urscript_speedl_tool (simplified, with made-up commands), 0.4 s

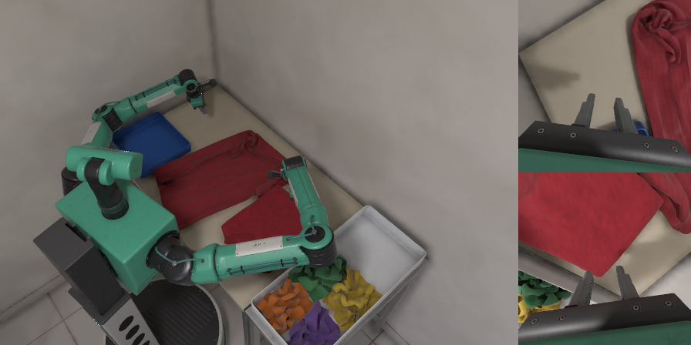R 149 1371 939, 13 99 4, 5 -4 100, 39. L -256 1374 1448, 21 96 20, 10 18 -98, 32. Base. Camera 1543, 0 79 61, 100 0 0

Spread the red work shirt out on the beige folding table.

right: speedl(in_tool([0.165, 0.101, 0.043, 0.15, 0.08, 0.60]), a=5)
right: rq_move(156)
left: speedl(in_tool([0.083, 0.159, 0.061, -0.06, -0.01, -0.58]), a=5)
left: rq_move(189)
set_base([0.000, 0.000, 0.000])
